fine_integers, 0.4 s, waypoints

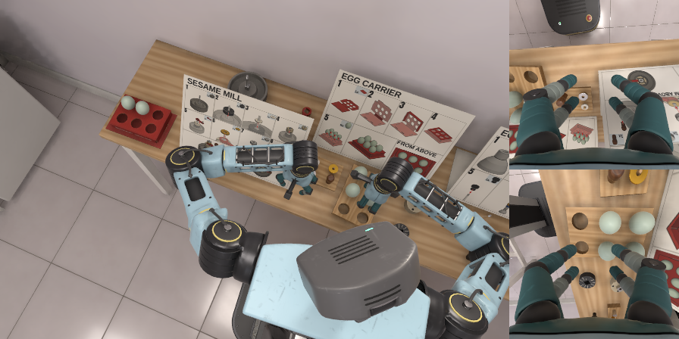R 387 -104 132, 0 1 -100, 99 -15 0, 47, tips 18 -31 131, 19 32 131, -19 32 131, -19 -32 131. L 358 127 147, 0 1 -100, 15 99 0, 46, tips 19 31 131, 19 -32 132, -19 -31 131, -19 31 131. Base. Camera 2 147 1235, 31 10 -95, 30 -95 0
38748,-10427,13225,-23733,-20489,-30,4668,1843,-3132,13100,1857,3156,13111,-1857,3188,13117,-1857,-3187,13095,35811,12681,14668,-2404,-31273,-78,4632,1884,3096,13126,1857,-3156,13152,-1857,-3128,13109,-1857,3116,13089,0,0,0

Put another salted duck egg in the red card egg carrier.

41383,-13463,8104,-23933,-20360,-56,4666,1843,-3115,13098,1857,3213,13114,-1857,3161,13115,-1857,-3209,13096,35940,9139,14698,-2572,-31256,-91,4616,1884,3089,13128,1857,-3146,13157,-1857,-3092,13105,-1857,3093,13089,-7,-14,0
